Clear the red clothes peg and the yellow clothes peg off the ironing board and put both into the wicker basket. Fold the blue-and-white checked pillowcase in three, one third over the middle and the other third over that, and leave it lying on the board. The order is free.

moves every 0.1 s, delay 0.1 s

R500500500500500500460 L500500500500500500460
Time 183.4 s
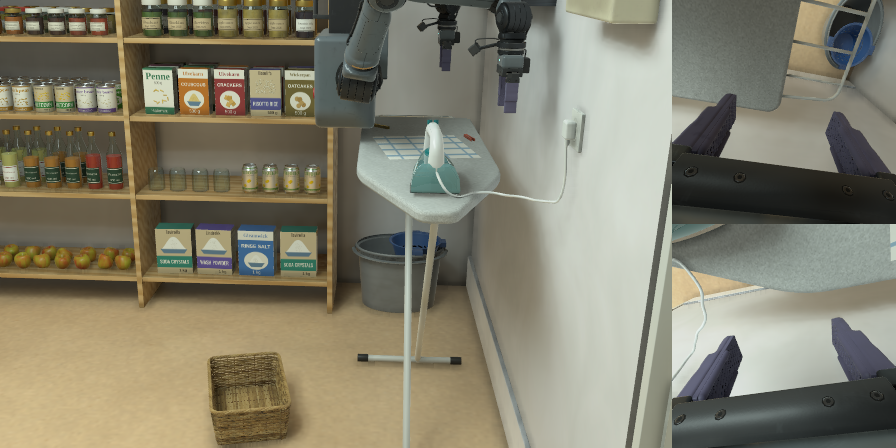C518 R604582724500600500506500600094e529510735 L593583925500600500506500600094e528511966

R497492503500500500460 L500500500500500500460
R491481508500500500460 L500500500500500500460
R489476510e488486515
R490478508
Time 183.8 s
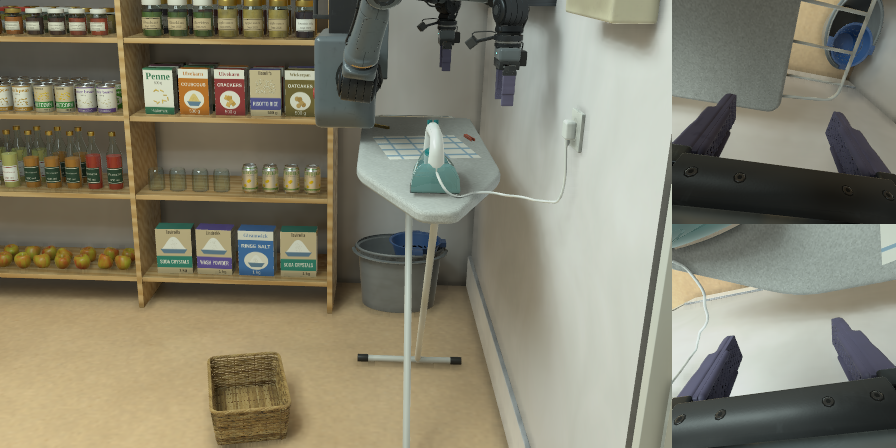C518 R601575727500600500506500600086e526507739 L593583925500600500506500600081e528511966

R493485505500500500460 L500500500500500500460
R497494502500500500460 L500500500500500500462
R499499501500500500472
R500500500
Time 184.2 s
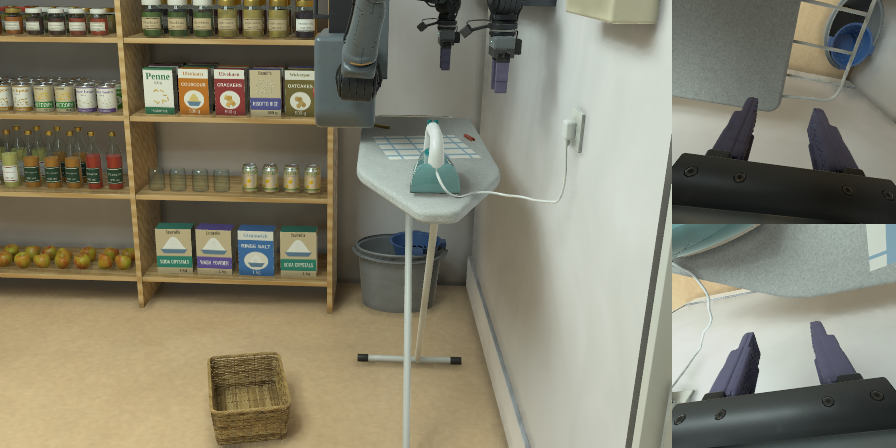C518 R599571728501600500506500600036e524505741 L593583925500600500506500600031e528511966

hold
hold
hold
B498499496
B492497486
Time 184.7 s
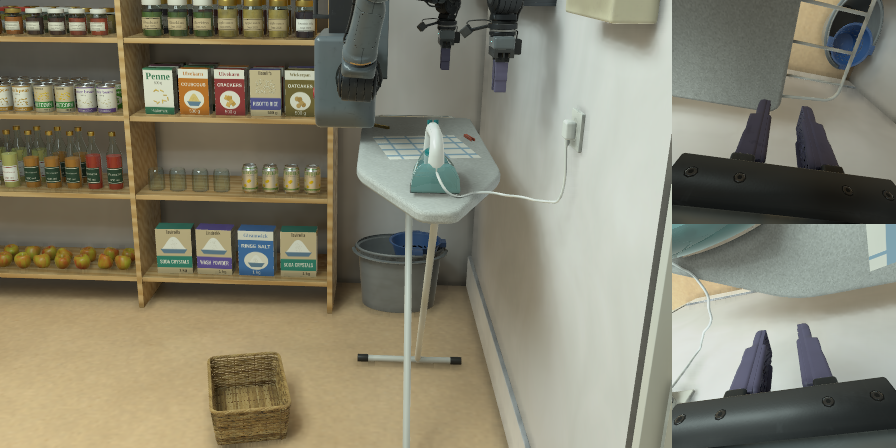C518 R599571728501600500506500600029e523505741 L593582925500600500506500600029e528511966

B484494472
B476491458
B470489447
B465488438
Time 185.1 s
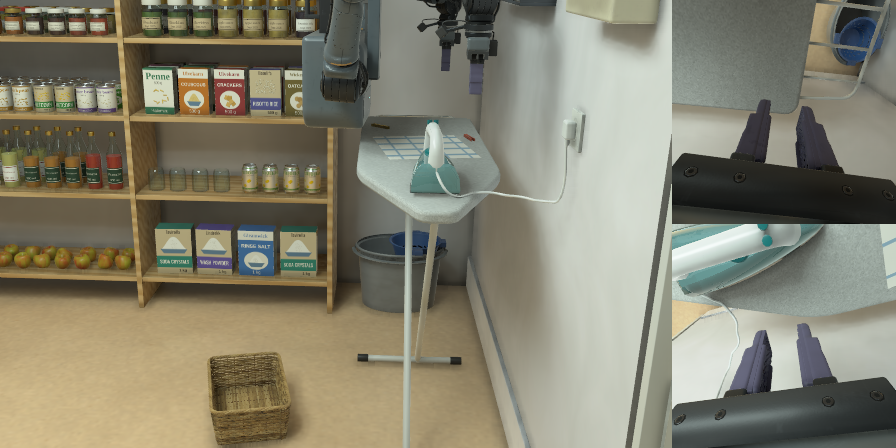C518 R569571713501600500520500598029e500505737 L591582908500600500520500598029e532511960

B461487432
B459487428
B459487428
B461487430
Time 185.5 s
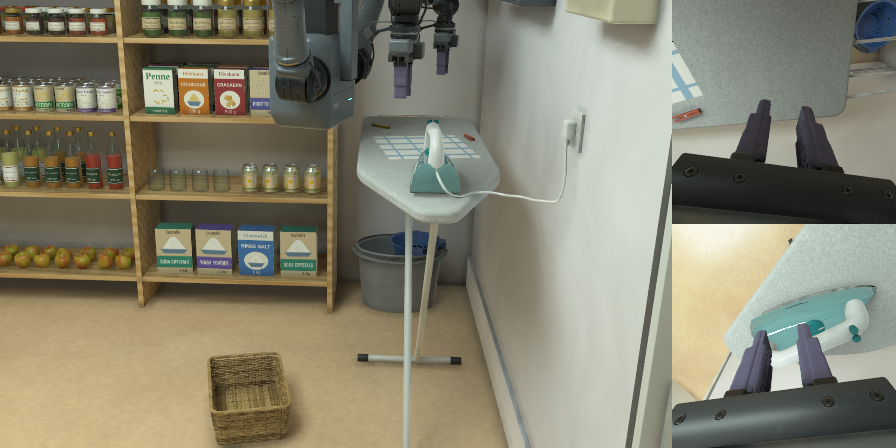C518 R525571700501600500539500592029e458505737 L584583888500600500538500592029e537511948

B464488436
B468489443
B474491454
B481493466
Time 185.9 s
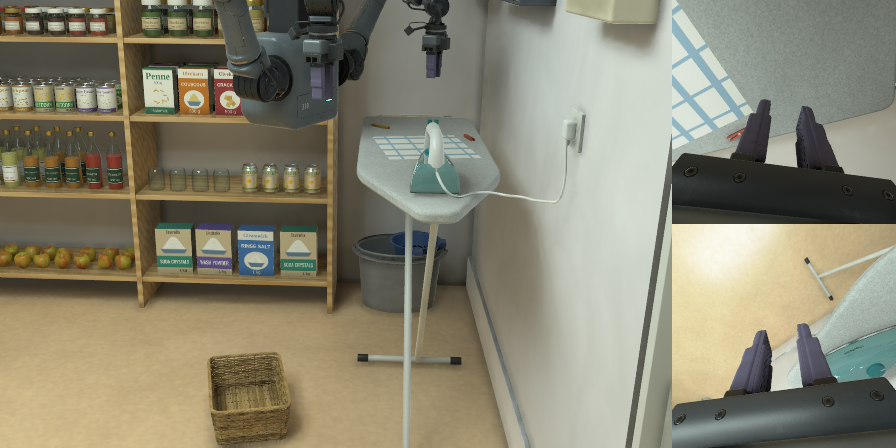C518 R483571695500600500554500584029e424505744 L575583870500600500554500584029e539511938

B489496480
hold
R502500500
hold
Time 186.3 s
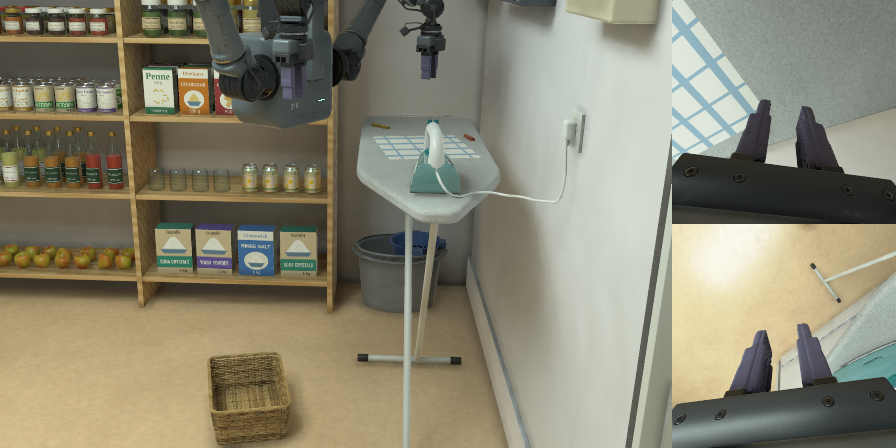C518 R476571696500600500557500582029e418505746 L573582867500600500557500582029e540511936

hold
hold
hold
hold
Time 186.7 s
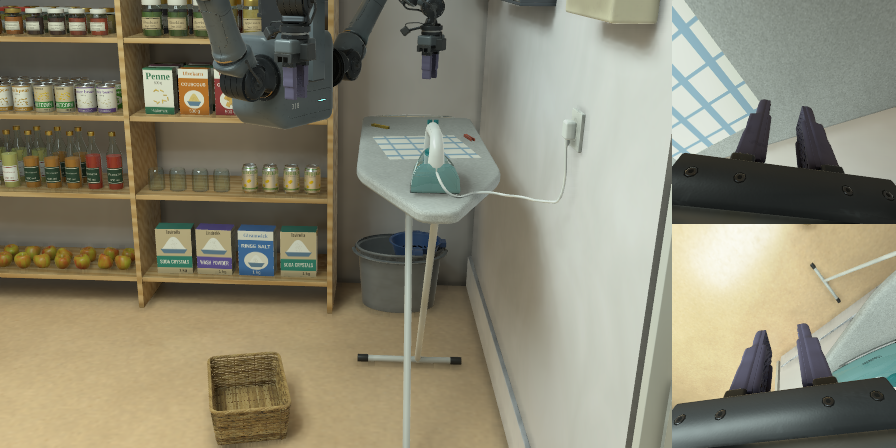C518 R476571696500600500557500582029e418505746 L573583867500600500557500582029e540511936

hold
R499500500
R498500499500501499500
R495500499501502498500
R493500498502502497500
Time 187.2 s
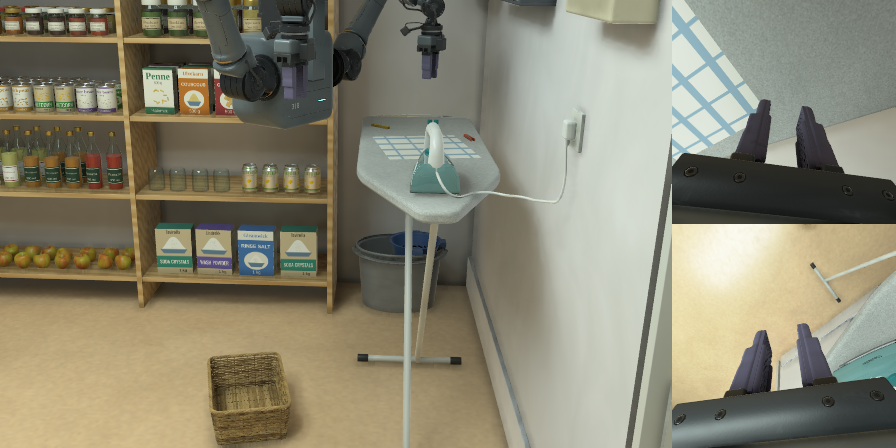C518 R475571695501600500558500582029e416505746 L573583867500600500557500582029e540511936

R492501498502503496500
R490501498502504495500
R488502498502504494500e480507499
R488503498503504494500e478509500
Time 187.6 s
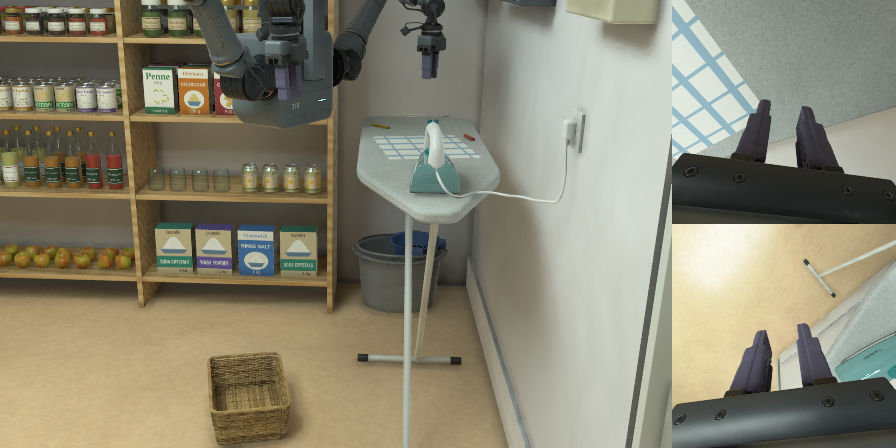C518 R470572694509600503562492578029e409508745 L573583867500600500557500582029e540511936

R488505499504505493500e476512497
R488506499505505492500e474516496
R488508500505505491500e472519496
R490510501506505491500e472522495
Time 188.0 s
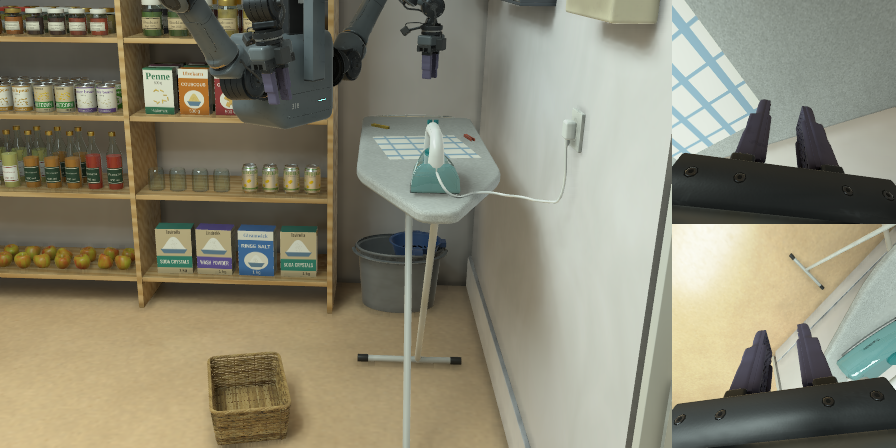C518 R465574694522597509566479572029e398515743 L573583867500600500557500582029e540511936

R492511502507504490500e473524494
R495512503507503489500e473528493
R499514505508503489500e475531491
R504515508509502489500e478533490
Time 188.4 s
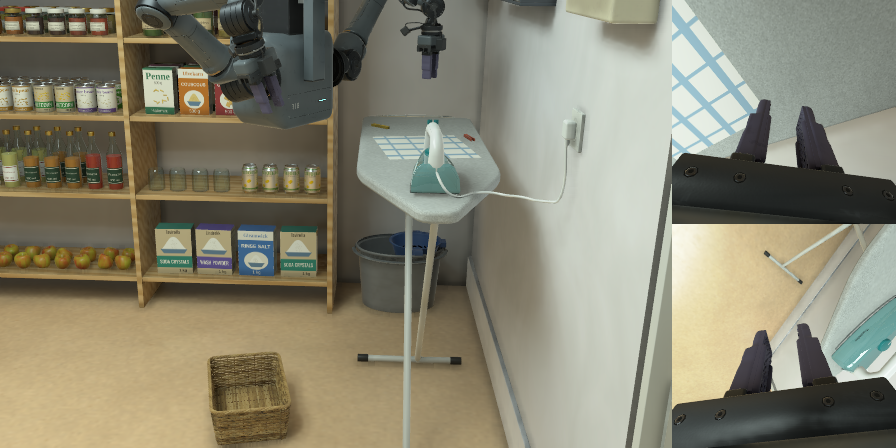C518 R463580695538591517565460565029e386527740 L573583867500600500557500582029e540511936

R509515510509501488500
R513515512509499488500
R517515513509497489500
R521516515509496490500e496540483
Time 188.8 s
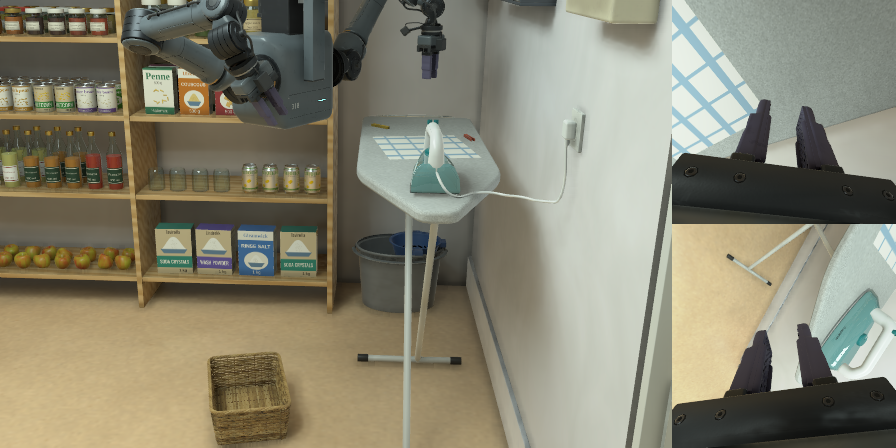C518 R467586700551581528557443559029e379544734 L573583867500600500557500582029e540511936

R526517518509495490500e501543481
R531515521509493490500e506541480
R535511525508491491500e513537479
R538508529507489492500e518535477
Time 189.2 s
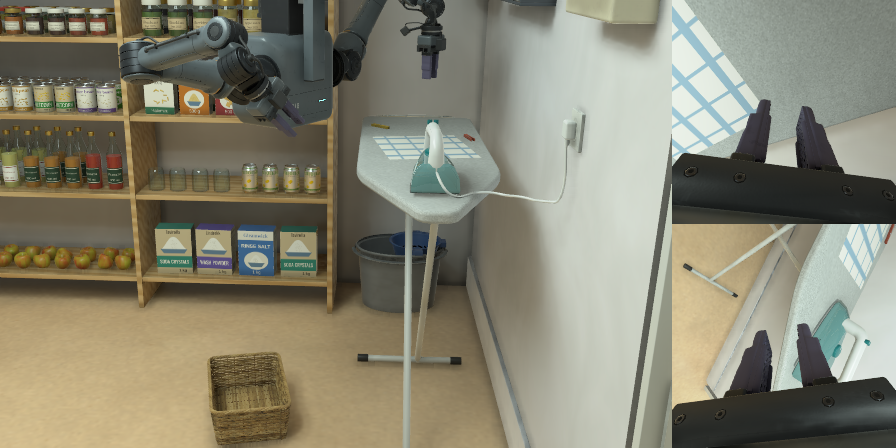C518 R480592708559568544542428555029e381562726 L573582867500600500557500582029e540511936

R540504533505488492500e525532478
R541500537504487493500
R541496540503486494500
R539494543501485495500e538515480
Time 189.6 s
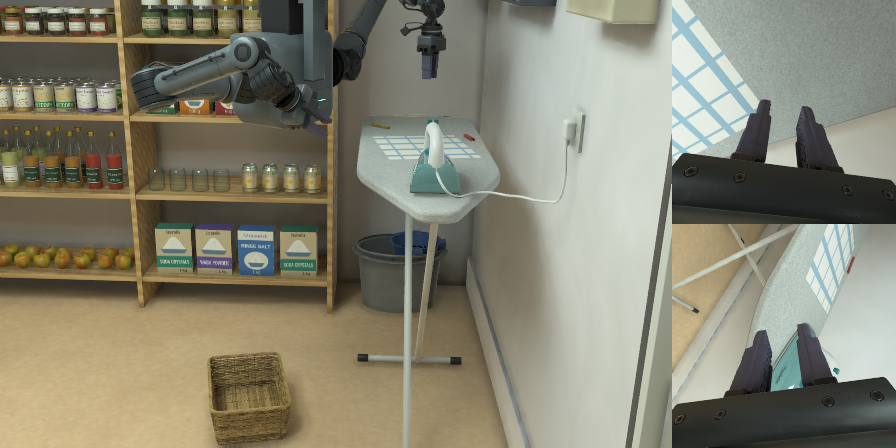C518 R500593726555557561521420556029e394573716 L573583867500600500557500582029e540511936

R536491546499484496500e541506483
R533489549497484497500e542498483
R528489549496484498500e544493488
R524490550494484499500e545487490
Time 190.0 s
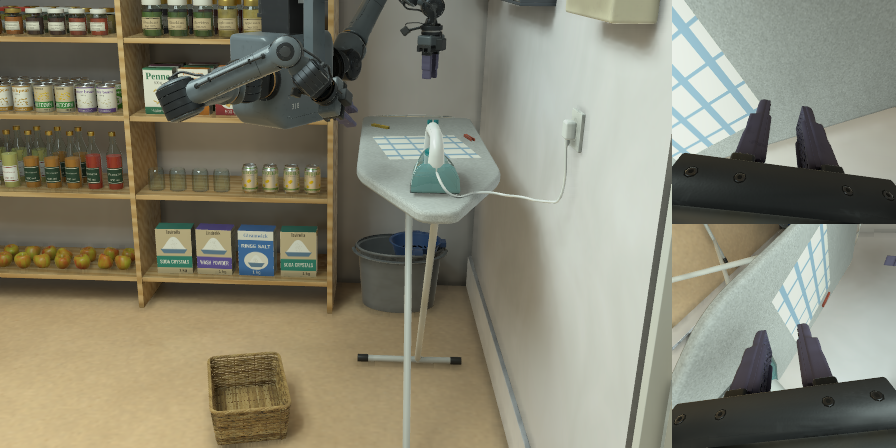C518 R513590744543557570505421561029e413574709 L573583867500600500557500582029e540511936

R519492549492485500500e544481494
R514494547491486501500e541476497
R511496544490487501500e539472501
R507498541488487501500e537469504
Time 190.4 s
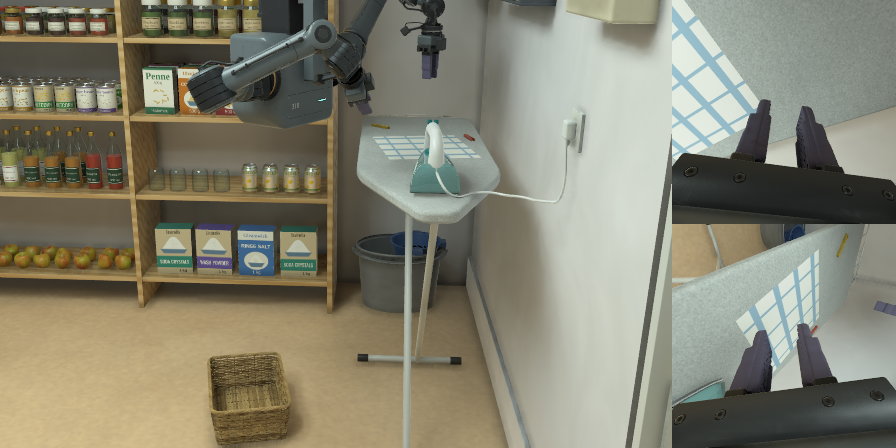C518 R521587766526566570490429570029e432563707 L573583867500600500557500582029e540511936

R504501537487488502500e533465507
R501503532487490502500e529464511
R499505527486492502500e525465513
R498507522485493502500e523464516
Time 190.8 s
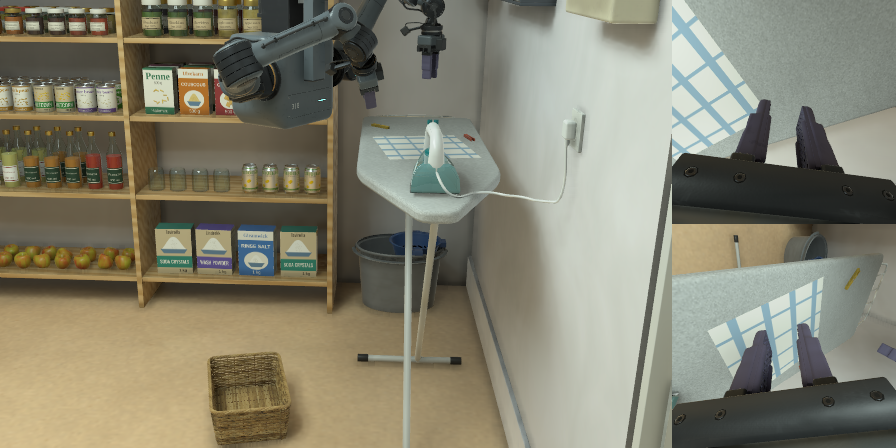C518 R522587781513580559479444580029e446548711 L573583867500600500557500582029e540511936

R497508517485493502500e520463519
R496508513486495503500e516465520
R496508509486496502500e513467521
R496508505486497502500e510469522
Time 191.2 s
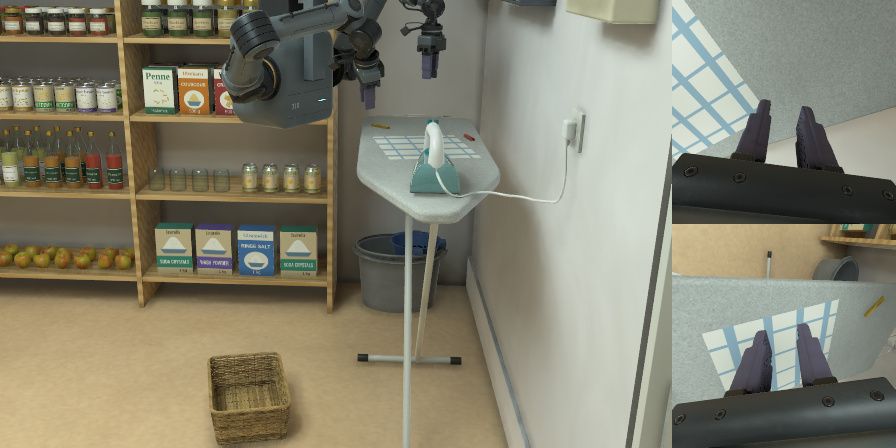C518 R521591788505591541474462589029e453532720 L573583867500600500557500582029e540511936

R496508502487498502500e508471522
R496507499488499501500e506474521
R496506497488499501500e504476520
R497505496489499501500e503479520
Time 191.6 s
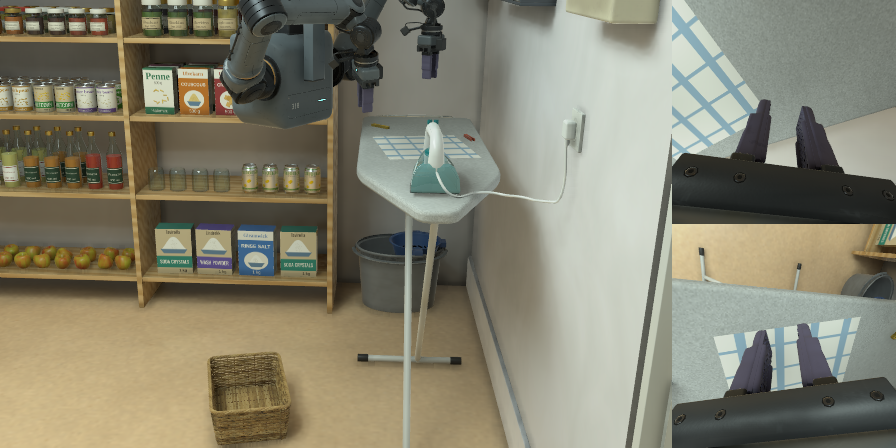C518 R519594789502598522471480594029e456521729 L573582867500600500557500582029e540511936

R497504496491500501500e502482518
R497503496492500501500e501485516
R498502495493500501500e501488513
R499502496495500500500e500491510
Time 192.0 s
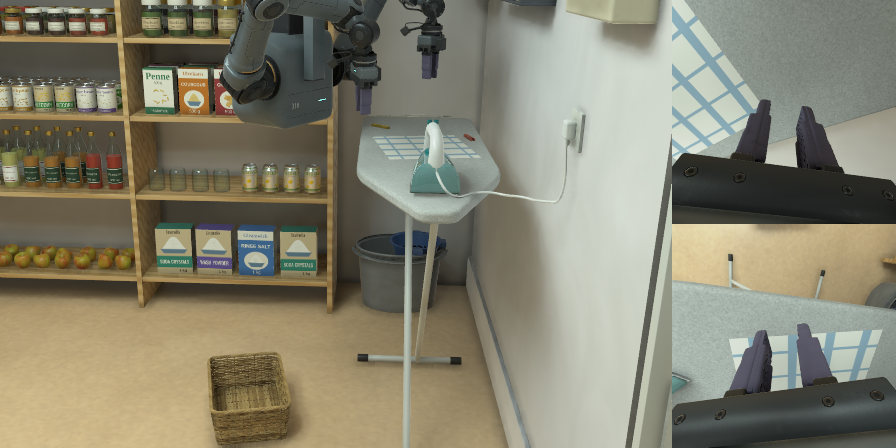C518 R518596786500600507471493596029e457514736 L573583867500600500557500582029e540511936

R499501497496501500500e499493508
Re500496506
R500500499499500500500
hold
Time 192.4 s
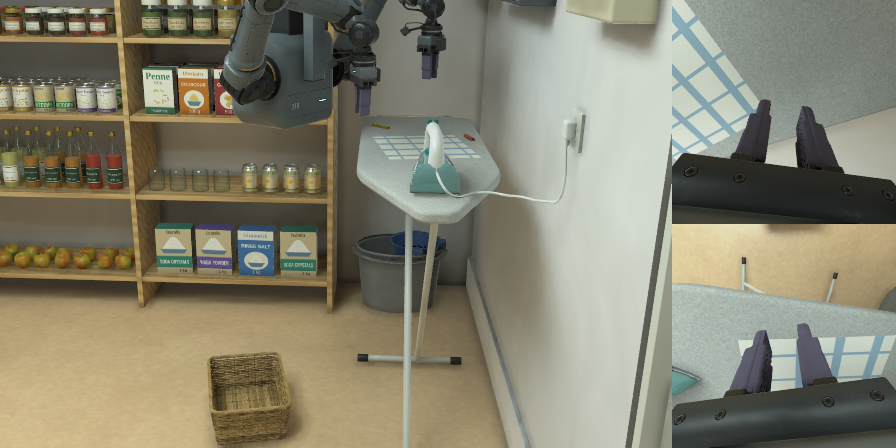C518 R517596786500600503472497596029e456512739 L573583867500600500557500582029e540511936

hold
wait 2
L501500501499500500500
L502499502498500500500
L503498504497500501500
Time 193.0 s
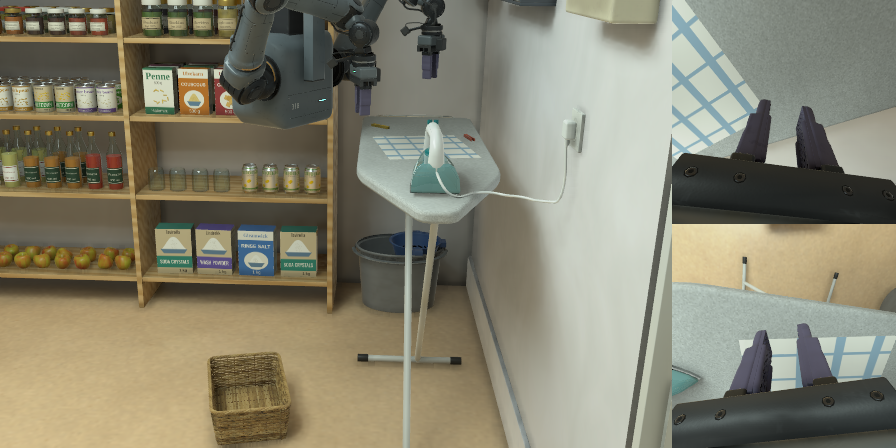C518 R518596786500600503472497596029e456512739 L573582867500600498557501582029e540512937

L504498506495500501500e497508513
L506498507493501501500e496511518
L506498508492501502500e497515520
L507498508490501502500e498519522
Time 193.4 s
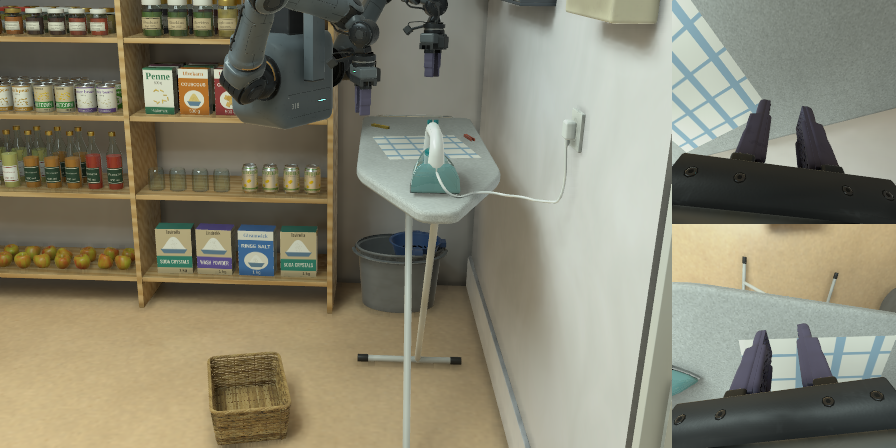C518 R517596786500600503472497596029e456512739 L576581870498599489558511581029e539517944

L508499508489502502500e498522524
L508501508488503502500e500525524
L508502507487504502500e501530524
L507504505485506502500e503534523
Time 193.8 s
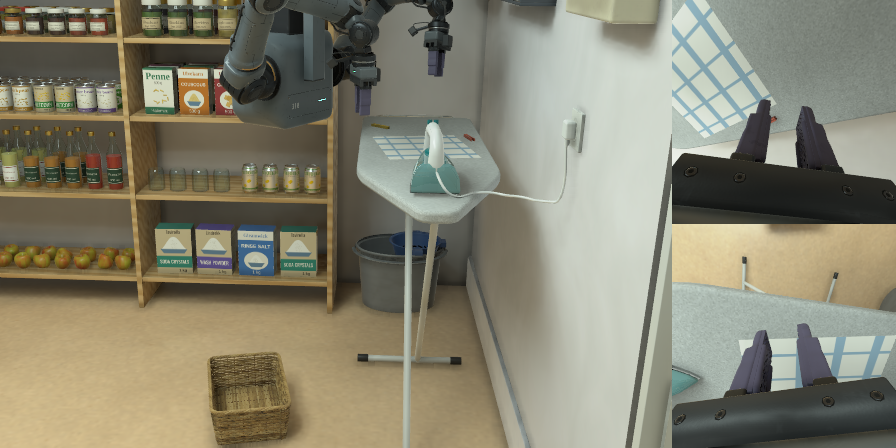C518 R518596786500600503472497596029e456512739 L579582874494595470560527575029e538528955

L507505502484507502500e505537521
L507506498484508502500e508538517
L506508493484510501500
L504509488483511501500
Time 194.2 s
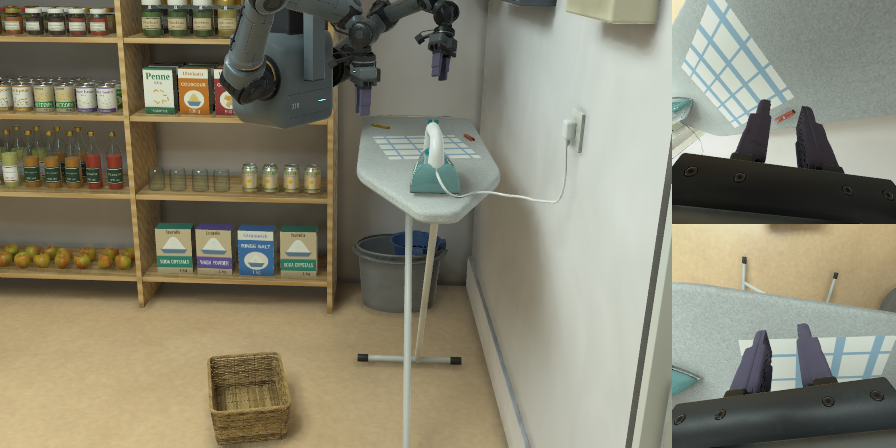C518 R517596786500600503472497596029e456512739 L582585872484583446569548554029e542546963

L503509484483513500500e518543504
L502508478483515499500e523543498
L500507472483516499500e526541492
L497506467484518498500e529536486
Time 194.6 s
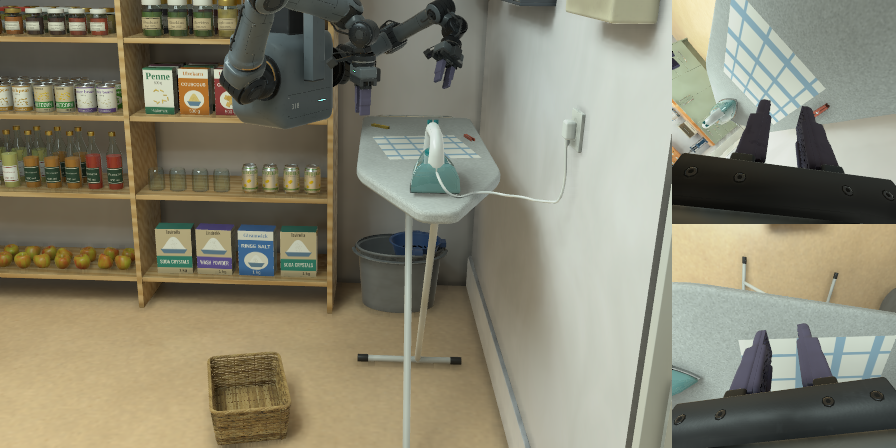C518 R518596786500600503472497596029e456512739 L583588863472569433578557527029e552565962

L494504464485519496500e530531480
L492502461486520495500e531525476
L489501459487520494500e531519472
L485498456487522492500e532514466
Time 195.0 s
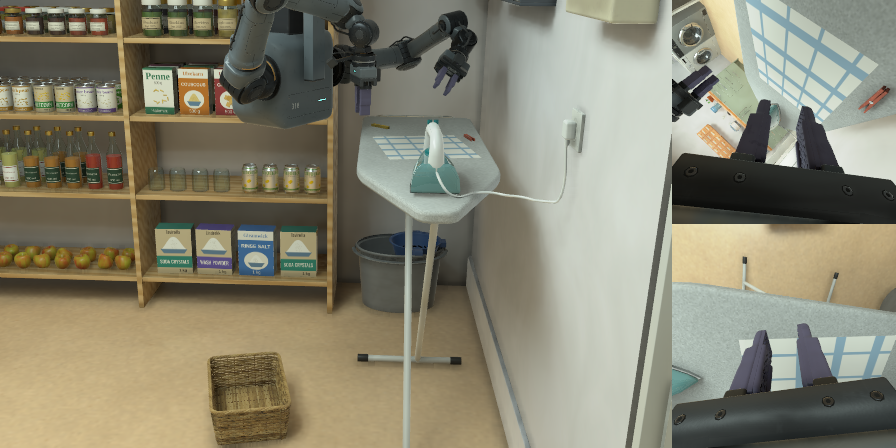C518 R517596786500600503472497596029e456512739 L579589847456557430584553490029e565576952

L482499457489522492500e532507464
L481498460491521491500e527500462
L479497462492520490500e524493463
L479497465493520490500e522487463
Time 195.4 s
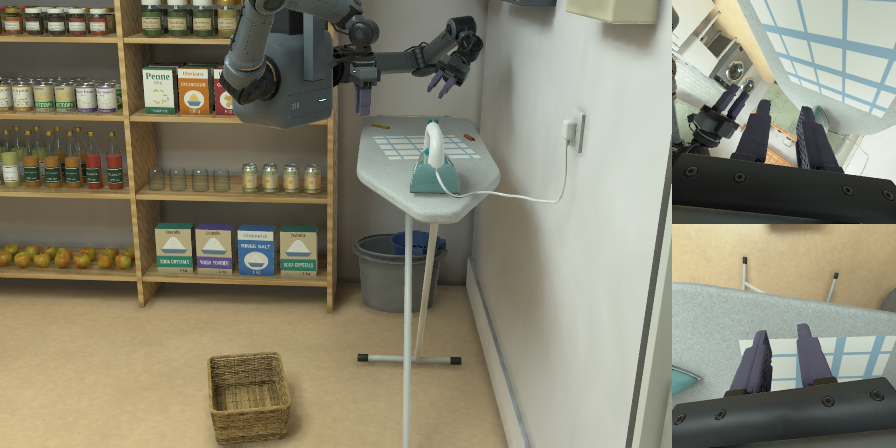C518 R518596786500600503472497596029e456512739 L569588826440555441580535452029e578577935

L479499468494519490500e518485464
L479500471496517490500e515483465
L480500475497516489500e511479466
L482501478497515489500e507476469
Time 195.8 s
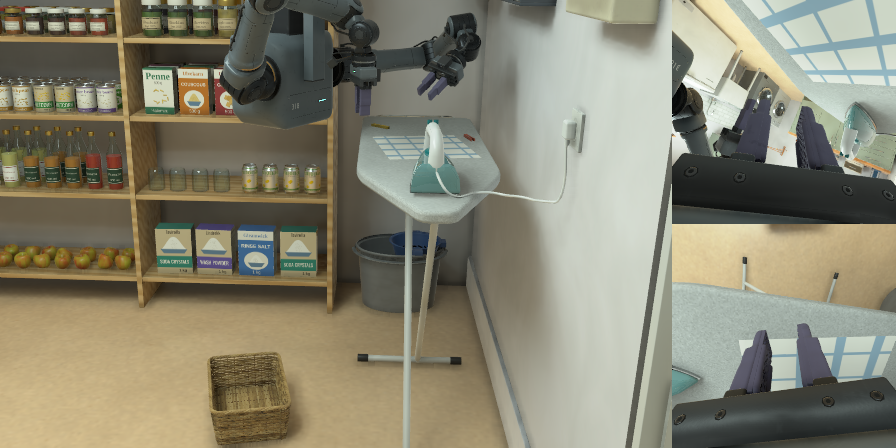C518 R517596786500600503472497596029e456512739 L561588815436560453570522432029e585568919

L484502481498514490500e505476472
L487502485499512490500e503478474
L489503488499511491500e501480478
L491503490500509492500e500482481
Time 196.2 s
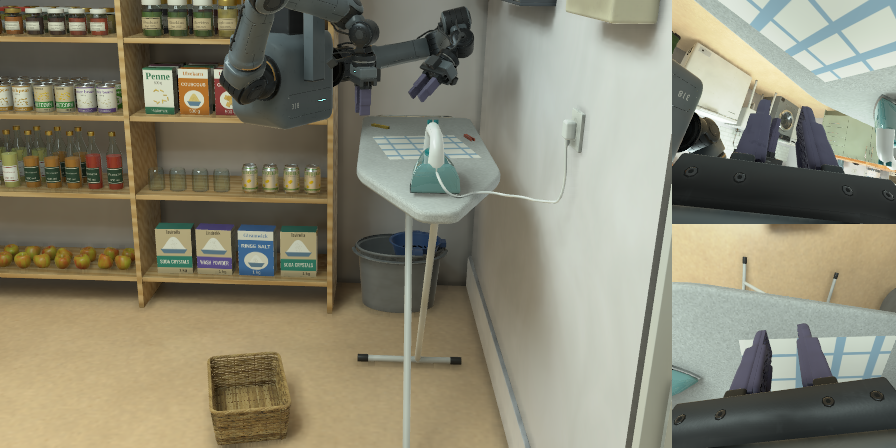C518 R518596786500600503472497596029e456512739 L555589808437570465556510418029e586559907

L493503492500507493500e499485484
L495502494500506494500e498485488
L497502496500505496500e498488491
L498501497500503497500
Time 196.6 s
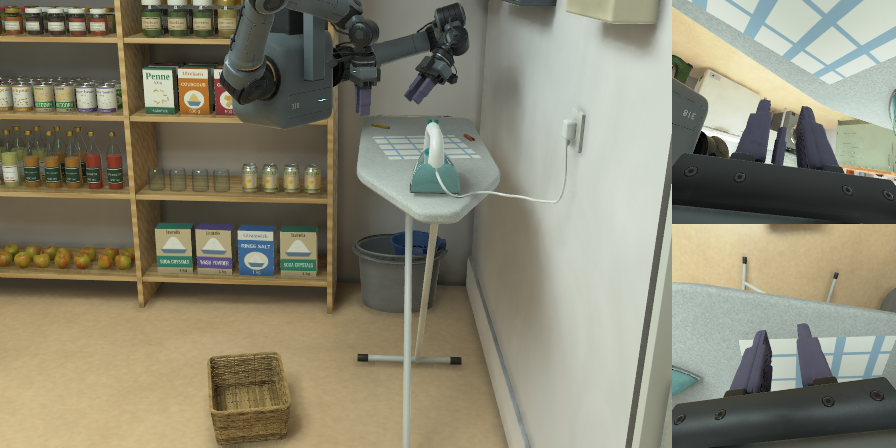C518 R518596786500600503472497596029e456512739 L553590805440575471550506413029e586552902

hold
hold
R500501500 L501501499501501499500
R505503497 L508505494502503494500e496484487
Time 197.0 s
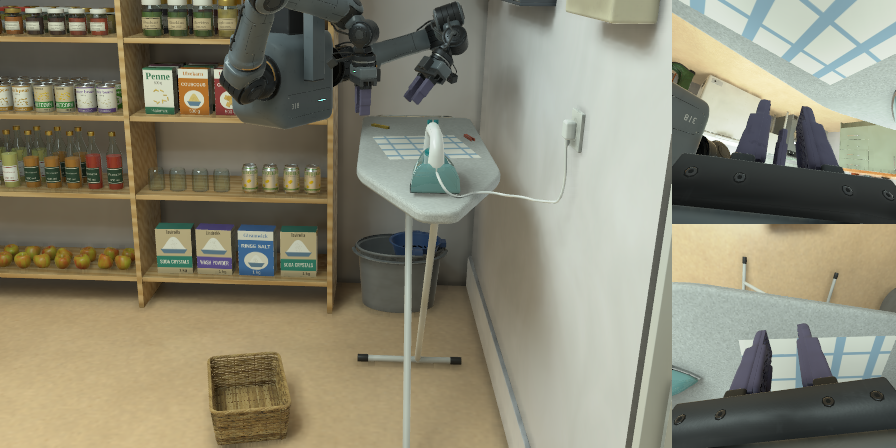C518 R518597786500600503472497596029e456512739 L553591805442577472548505413029e585551900

R511505493 L517509488503506490500e492472477
R516507490 L525511483504508488500e487464468
R519509488500499500500 L530514479504508487500e482461462
R520510487 L532515477504507486500e479466458
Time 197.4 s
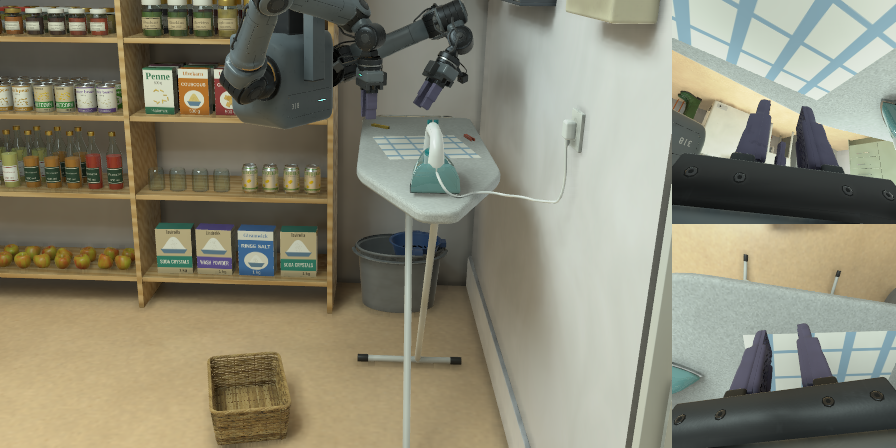C518 R525600781499600503471497596029e461513739 L565596797454587483539502408029e580537887

R520511487 L533515477504507486500e479475455
R520510487 L533515476504507487500
R521510488 L533516476504507487500
R521510488 L532516476503508486500
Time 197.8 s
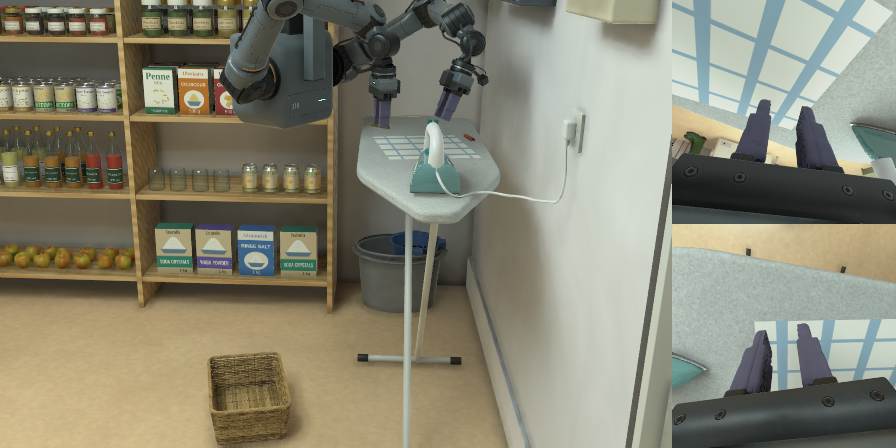C518 R533604776499600503471497596029e467516740 L577602788468595492530502405029e571529866

R520510488 L532515476503508486500
R518508489 L529513479504507486500
R515507490500499500500 L525511482504507486500
R511506493 L519508487504508487500
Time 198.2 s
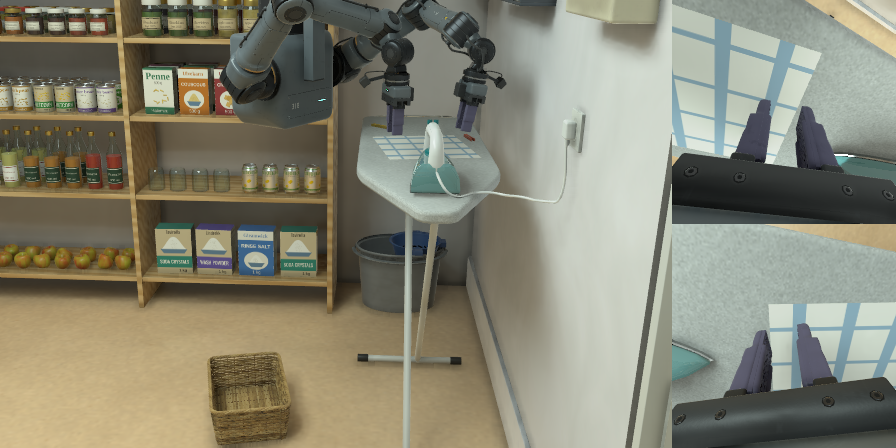C518 R541608771499600503470496595029e473519741 L591608778490600501517502402029e561530847

R508504496 L514506491503507488500
R504502498 L508504495502504492500
hold
hold
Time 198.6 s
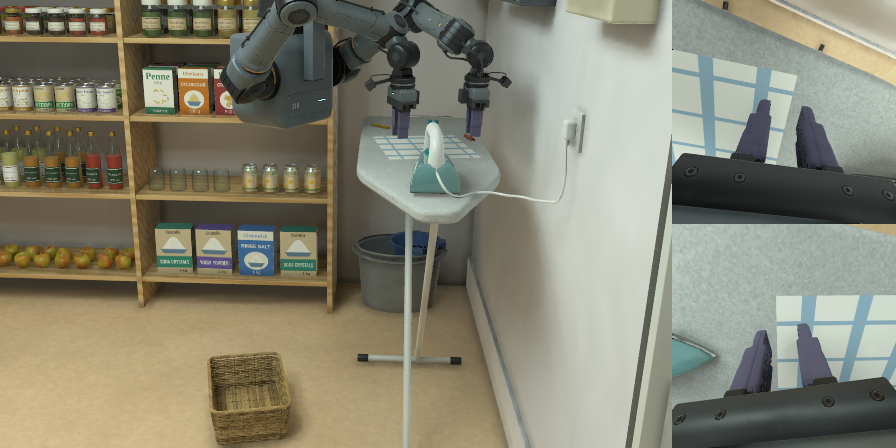C518 R543609770499600503470496595029e474519741 L594609776500600504512504401029e557531842

hold
hold
R499509499e501501500 L500510499
R499519499 L500520498
R498524499500501500500 L500525498
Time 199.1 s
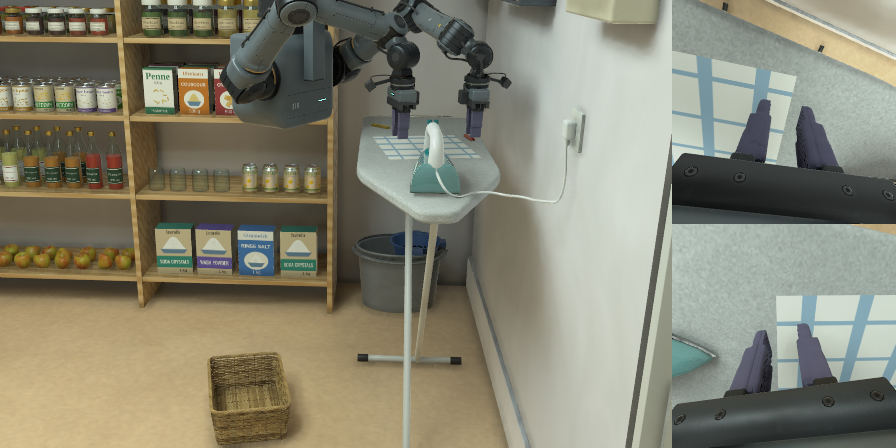C518 R543612770499600503470497595029e475520740 L594612776500600504512504401029e558533842

R498524499 L501524498499501500500
R499520499 L500520499
R500515499 L500514500
R500510499 L500510500
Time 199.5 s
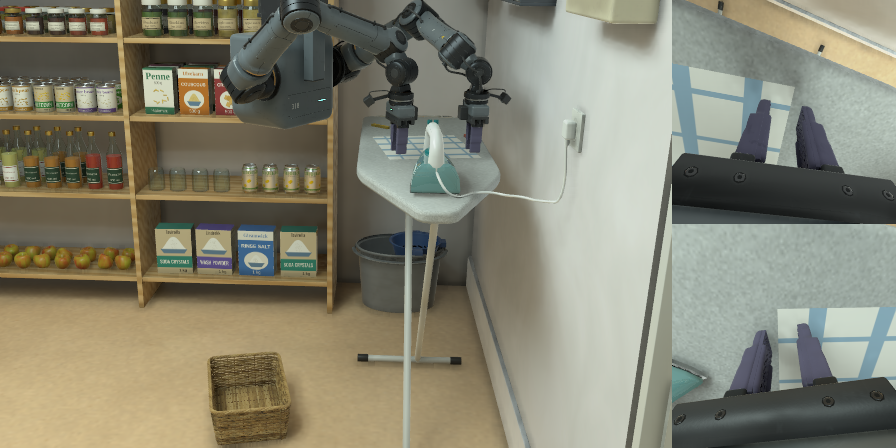C518 R542622769499600503471497596029e478525738 L594622776499600503512503401029e561537842

R500506500 L500507500
R500504500 L500504500
R500503500 L500503500
R500502500
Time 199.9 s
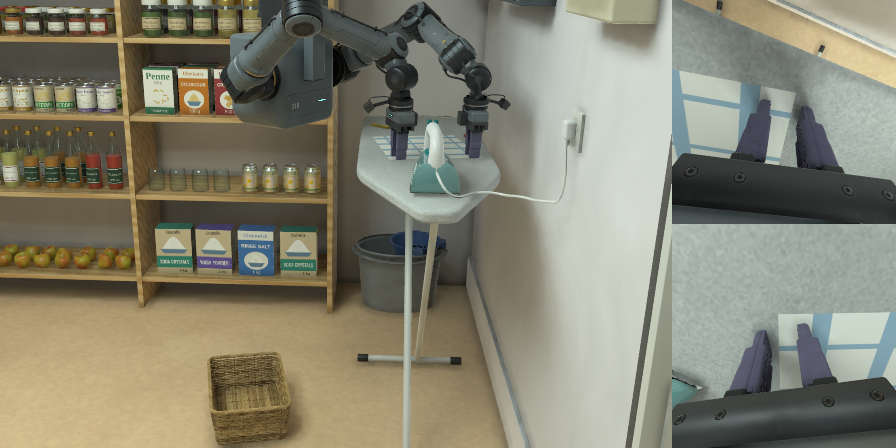C518 R542624769499600503471497596029e478526737 L594624776500600503512503401029e562538842

L500501500
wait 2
R500502500 L500501500
R500503500
hold
R500503501500500500500
hold
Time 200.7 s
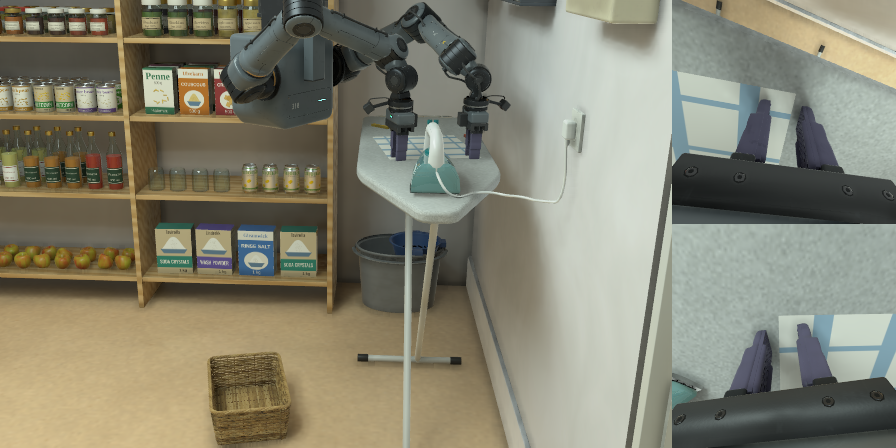C518 R542624769499600503471497596029e479526737 L594624776500600503512503401029e562538842

hold
R500503501500500500471 L500501500500500500471
hold
hold
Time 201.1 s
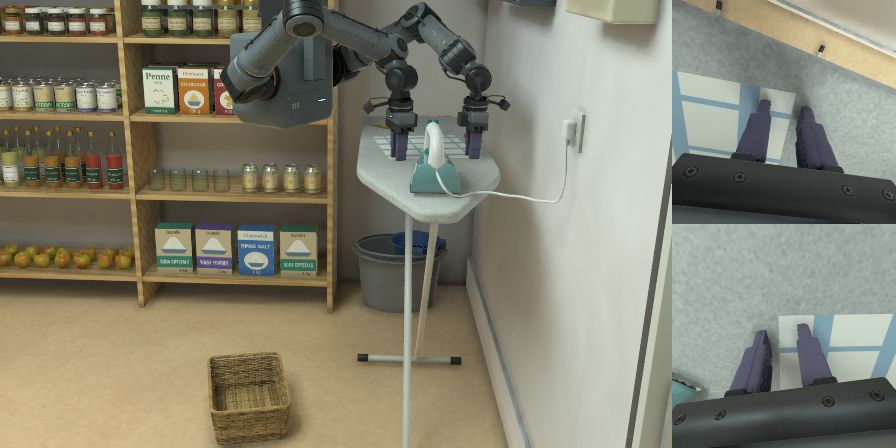C518 R542624769499600502471498596029e479526738 L594624775500600503512503401029e562538842

hold
hold
hold
hold
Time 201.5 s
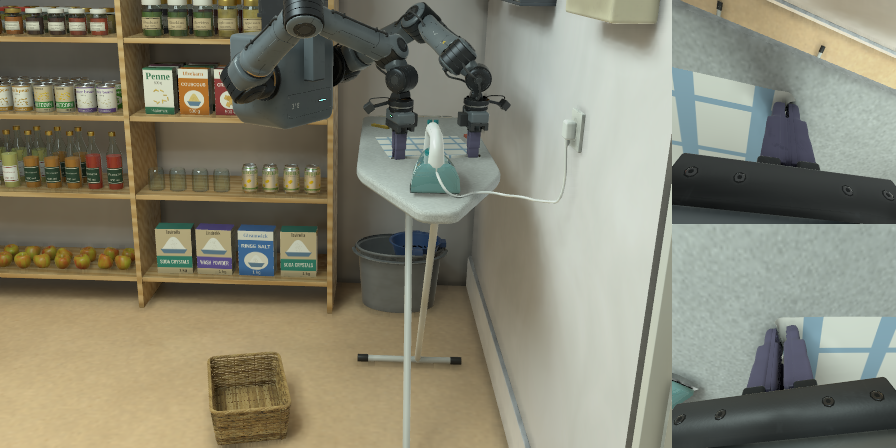C518 R542624770499600503471497596002e479526738 L594624776500600503512503401002e562538842

hold
R499501498 L500500500
R499498498 L499496500
R499491501e496493503 L499489502
R499483506e495489506 L499483506
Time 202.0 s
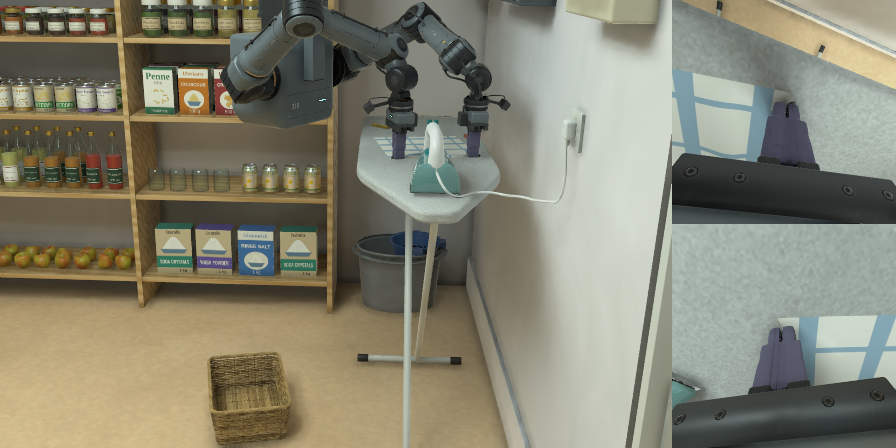C518 R542623770499600503471497596002e478525738 L594622776500600503512503401002e562537843

R499479512e495488508 L499478512
R498476518e495487509 L498475518
R497475524e497487511 L497475523
R496478529500500500500e500489512 L496479529
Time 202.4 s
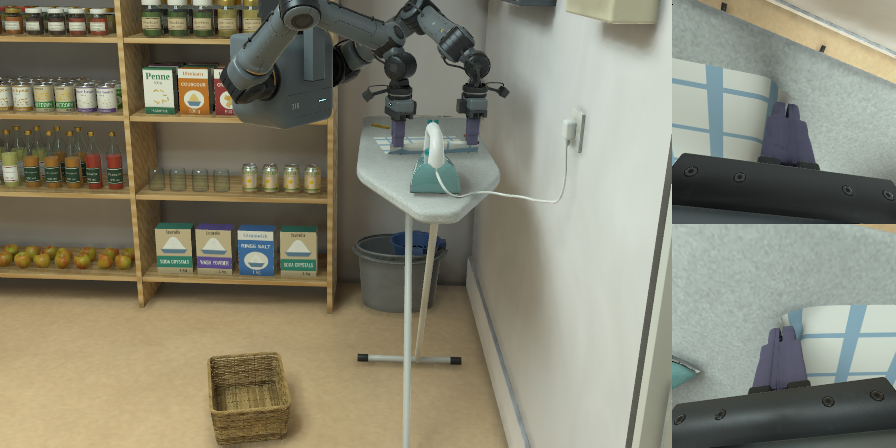C518 R541614775500600503471497596002e476520742 L593613782500600502512502401002e563529851

R497486525e502493510 L497486526
R499494512e501497505 L499493513
R499499502
hold
